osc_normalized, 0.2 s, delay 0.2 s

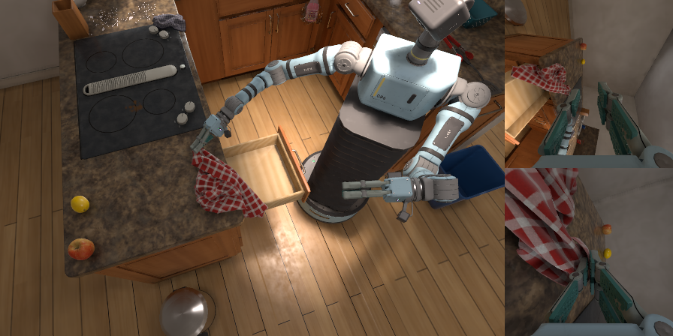R 519 -618 999, 90 -28 -34, 26 -29 92, 2. L 554 -44 1252, 39 -89 -24, 23 -16 96, 30. Camera 923 -159 1970, -39 -20 -90, -45 89 0

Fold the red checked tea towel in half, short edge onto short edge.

[-0.078, -0.126, 0.012, -0.006, 0.007, -0.078, 1.00, 0.000, 0.000, 0.000, 0.000, 0.000, 0.000, 0.50]
